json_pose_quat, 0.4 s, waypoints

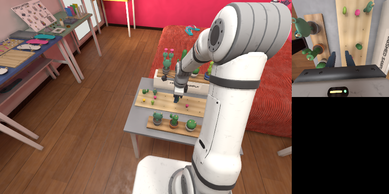R 510 62 148, 0 -1 -100, 100 -5 0, 30. Base. Camera 0 162 752, 63 10 -77, 16 -99 0
{"arm": {"position": [0.510, 0.062, 0.148], "rotation": [0.003, 0.724, 0.690, -0.004], "gripper": 0.030}, "base": [0.000, 0.000, 0.000]}

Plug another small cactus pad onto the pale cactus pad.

{"arm": {"position": [0.543, 0.200, 0.093], "rotation": [0.002, 0.724, 0.690, -0.001]}}
